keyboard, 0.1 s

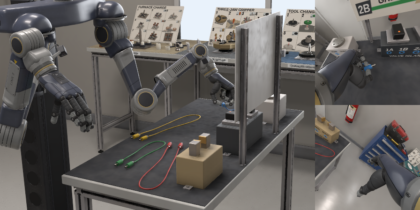R -239 421 1309, 0 100 0, 87 0 -50, 96, tips 15 -12 123, 21 106 124, 4 106 125, -13 107 122, -28 104 102. L 240 588 1963, -11 94 -33, -99 -9 7, 2, tips 19 -34 106, 19 -57 108, 6 -45 62, -10 -42 56, -22 -41 51. Base. Camera 1519, -1 28 96, 100 3 0

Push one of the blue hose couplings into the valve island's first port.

L> a2 r1 s4 q4 x2
